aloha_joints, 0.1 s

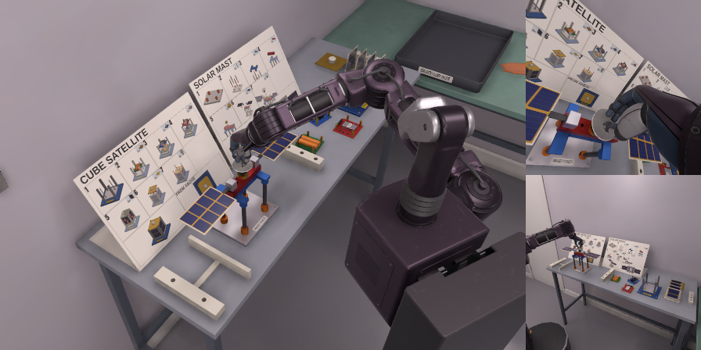R joints 106 6 -107 94 66 -68 87, 522 110 230, 0 0 -100, 99 17 0, 6, tips 13 32 103, 20 51 105, 5 50 104, -8 33 49, -18 33 45. Torso joints 735. Base. Camera -309 470 1099, 62 -32 -71, -45 -89 0
[1.847, 0.103, -1.872, 1.640, 1.157, -1.179, 1.524, 0.07, 0.013, 0.032, 0.103, 0.020, 0.051, 0.105, 0.005, 0.050, 0.104, -0.008, 0.033, 0.049, -0.018, 0.033, 0.045, 0.735, 0.000, 0.000, 0.000]

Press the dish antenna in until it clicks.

[1.851, 0.103, -1.869, 1.638, 1.163, -1.182, 1.519, 0.22, 0.013, 0.024, 0.105, 0.020, 0.054, 0.105, 0.005, 0.054, 0.105, -0.008, 0.034, 0.055, -0.018, 0.033, 0.050, 0.736, 0.000, 0.000, 0.000]
